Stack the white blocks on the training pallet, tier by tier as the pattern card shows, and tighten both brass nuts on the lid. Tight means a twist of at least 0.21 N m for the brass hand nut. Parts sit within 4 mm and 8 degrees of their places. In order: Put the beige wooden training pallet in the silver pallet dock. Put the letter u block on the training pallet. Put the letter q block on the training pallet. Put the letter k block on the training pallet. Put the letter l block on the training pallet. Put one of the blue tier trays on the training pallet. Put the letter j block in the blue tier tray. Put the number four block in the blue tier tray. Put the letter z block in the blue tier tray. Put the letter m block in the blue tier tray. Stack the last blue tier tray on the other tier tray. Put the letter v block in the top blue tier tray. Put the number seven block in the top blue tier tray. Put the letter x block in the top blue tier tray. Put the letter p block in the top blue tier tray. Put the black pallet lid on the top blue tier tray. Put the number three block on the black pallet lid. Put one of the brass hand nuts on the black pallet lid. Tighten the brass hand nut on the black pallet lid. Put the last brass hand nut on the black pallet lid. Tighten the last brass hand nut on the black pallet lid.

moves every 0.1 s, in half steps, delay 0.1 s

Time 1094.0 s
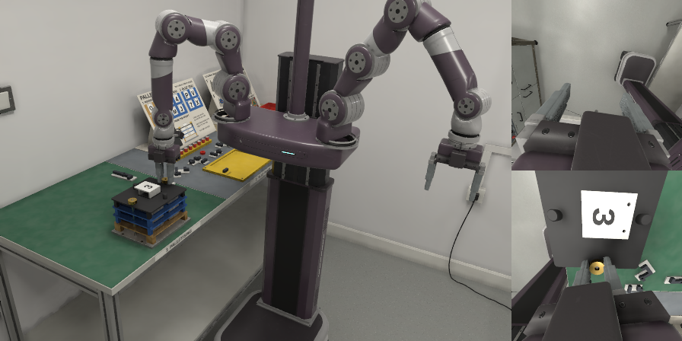C526 R427673578500600499404500529027e438547582 L625629491500600500412500548094e590524528

R500500500500542500500
R500500500500562500500
R500500500500580500500
R500500500500594498500
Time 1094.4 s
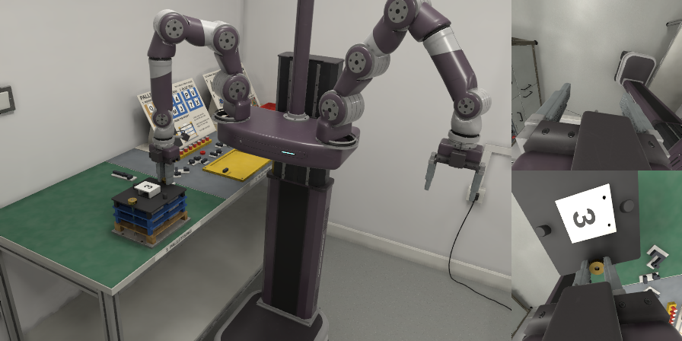C526 R428673578499600500426500567027e436546582 L625629491500600500412500548094e590524528

R500500500499598498500
R500500500498600500500
R500500500500602500500
R500500500500602500500
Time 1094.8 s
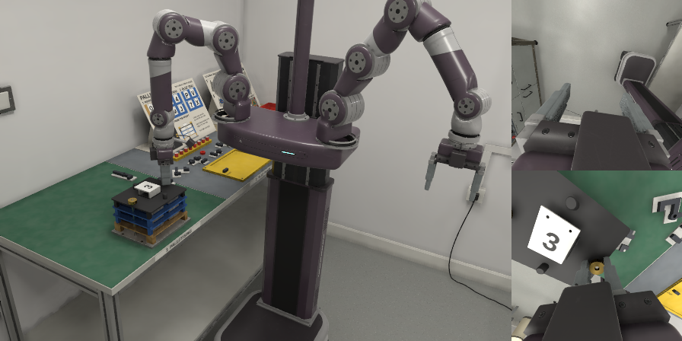C526 R428673578500600500492500600027e436546581 L625629491500600500412500548094e590524528

R500500500498600500500
R500500500498600500500
R500500500498600500500
R500500500498600500500
